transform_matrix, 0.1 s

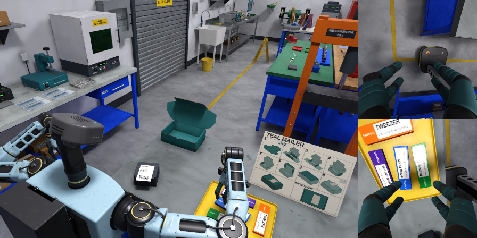R 444 -412 145, 0 0 -100, -98 22 0, 60, tips 19 -38 131, 19 38 131, -19 38 131, -19 -38 131. L 257 409 150, 0 -17 -99, 4 -98 17, 59, tips 19 38 131, 19 -37 131, -19 -38 131, -19 38 131. Base. Camera -288 -545 950, 76 39 -51, 47 -88 2
right matrix: -0.221 -0.975 0.001 0.444 -0.975 0.221 0.004 -0.412 -0.004 0.000 -1.000 0.145; gripper: 0.060; thumb: 0.019 -0.038 0.131; index: 0.019 0.038 0.131; middle: -0.019 0.038 0.131; ring: -0.019 -0.038 0.131
left matrix: 0.999 0.044 0.004 0.257 0.044 -0.985 -0.168 0.409 -0.004 0.168 -0.986 0.150; gripper: 0.059; thumb: 0.019 0.038 0.131; index: 0.019 -0.037 0.131; middle: -0.019 -0.038 0.131; ring: -0.019 0.038 0.131
base: 0.000 0.000 0.000

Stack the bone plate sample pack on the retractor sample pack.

right matrix: -0.221 -0.975 0.001 0.444 -0.975 0.221 0.003 -0.412 -0.003 0.000 -1.000 0.145; ring: -0.019 -0.039 0.132
left matrix: 0.999 0.044 0.003 0.257 0.044 -0.985 -0.170 0.408 -0.004 0.170 -0.985 0.150; index: 0.019 -0.038 0.131
base: 0.001 -0.008 0.012
